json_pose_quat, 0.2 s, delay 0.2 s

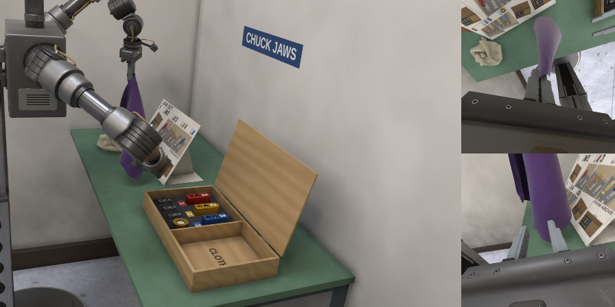R 407 -111 197, -5 98 -18, 100 5 1, 35. L 404 78 449, 2 11 -99, -54 -84 -10, 2. Base. Camera -34 -1774 880, 42 84 -35, 91 -40 12
{"right": {"position": [0.407, -0.111, 0.197], "rotation": [0.464, -0.526, -0.558, -0.443], "gripper": 0.035}, "left": {"position": [0.404, 0.078, 0.449], "rotation": [0.053, -0.959, 0.279, 0.006], "gripper": 0.002}, "base": [0.000, 0.000, 0.000]}

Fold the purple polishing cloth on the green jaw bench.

{"left": {"position": [0.405, 0.078, 0.447], "rotation": [0.049, -0.988, 0.146, 0.009], "gripper": 0.000}, "base": [0.000, 0.000, 0.001]}
